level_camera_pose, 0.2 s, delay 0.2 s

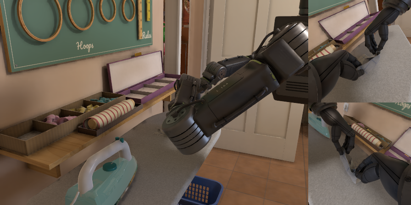R 158 379 1077, -6 95 -31, -100 -5 5, 0, tips 14 38 102, 16 50 105, 3 49 105, -10 44 102, -24 45 92. L 114 377 1002, 24 95 21, 54 5 -84, 0, tips 13 -37 102, 17 -49 106, 4 -48 105, -11 -42 102, -23 -44 92. Base. Camera 1366, 0 30 95, 100 0 0
R540595519494595469400495505000t500500500i500500500m500500500r500500500l500500500 L529594500524595521554505416000t500500500i500500500m500500500r500500500l500500500 B500500500

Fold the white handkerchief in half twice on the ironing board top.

Rt501513494i500489496m501496498 L529594501t502485493i500512495m500505498l499500500
